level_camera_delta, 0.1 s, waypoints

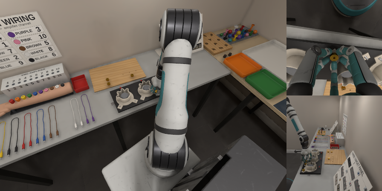R 96 777 612, -8 100 2, -94 -8 34, 31, tips 0 -23 147, 21 -7 146, 14 19 146, -14 19 147, -21 -7 146. Base. Head -37 54. Camera 816, 0 81 59, 100 0 0

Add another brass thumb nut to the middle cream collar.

R499475502500500500501t500500500i502500500m500500500r499502500l498499500 B500500500 E501499
